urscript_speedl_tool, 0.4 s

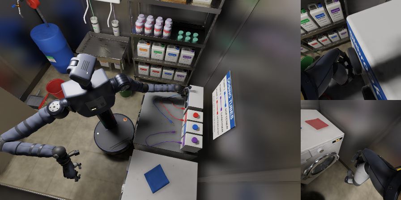R -431 1119 66, 25 97 4, 16 0 -99, 17, tips 17 24 106, 17 69 107, 6 44 74, -10 40 66, -22 39 59. L 381 1268 773, 33 89 -32, -17 -27 -95, 1, tips 15 -35 106, 19 -57 108, 6 -45 63, -10 -44 56, -22 -42 51. Base. Camera 1303, 3 87 49, 100 -4 0

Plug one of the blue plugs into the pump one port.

speedl(in_tool([0.000, 0.000, 0.000, 0.00, 0.00, 0.00]), a=5) # right
rq_move(209) # right
set_thumb([0.000, 0.000, 0.000]) # right
set_index([0.000, 0.000, 0.000]) # right
set_middle([0.000, 0.000, 0.000]) # right
set_ring([0.000, 0.000, 0.000]) # right
set_little([0.000, 0.000, 0.000]) # right
speedl(in_tool([0.022, 0.003, 0.009, 0.00, 0.15, -0.01]), a=5) # left
rq_move(255) # left
set_thumb([0.000, 0.000, 0.000]) # left
set_index([0.000, 0.000, 0.000]) # left
set_middle([0.000, 0.000, 0.000]) # left
set_ring([0.000, 0.000, 0.000]) # left
set_little([0.000, 0.000, 0.000]) # left
set_base([0.000, 0.000, 0.002])
